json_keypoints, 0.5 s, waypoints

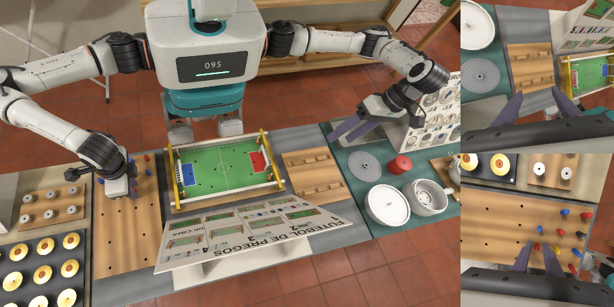R 385 -296 18, 0 0 -100, -100 0 0, 31. L 390 363 138, 0 -34 -94, 0 -94 34, 76. Base. Camera 672 -116 747, -43 18 -89, 23 97 8
{"right": {"points": [385.6, -296.7, 138.5, 410.9, -296.2, 18.4, 359.7, -296.1, 18.5]}, "left": {"points": [389.9, 403.7, 251.3, 390.4, 317.9, 154.6, 390.2, 408.6, 122.1]}, "base": [0.0, 0.0, 0.000]}

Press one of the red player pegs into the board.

{"right": {"points": [385.9, -297.0, 138.6, 408.5, -296.5, 18.6, 363.3, -296.4, 18.6]}, "left": {"points": [389.9, 403.8, 251.7, 390.5, 318.0, 155.0, 390.3, 408.7, 122.4]}}
